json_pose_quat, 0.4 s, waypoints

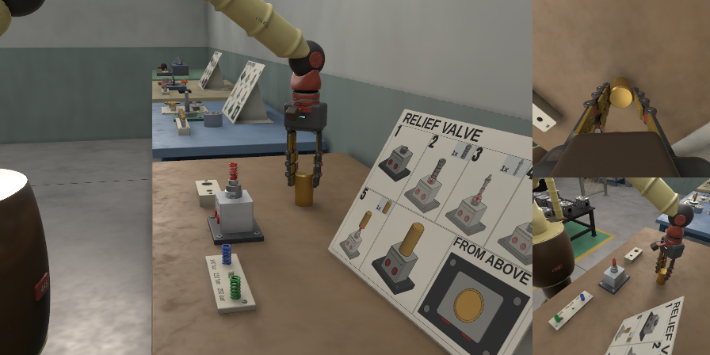R 721 314 918, 0 1 -100, 90 -45 0, 43. Camera 554 -854 1250, 6 96 -27, 100 -6 0
{"arm": {"position": [0.721, 0.314, 0.918], "rotation": [0.003, -0.850, -0.526, -0.004], "gripper": 0.043}}

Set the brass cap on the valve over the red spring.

{"arm": {"position": [0.645, 0.238, 1.031], "rotation": [0.001, -0.736, -0.677, -0.004], "gripper": 0.034}}
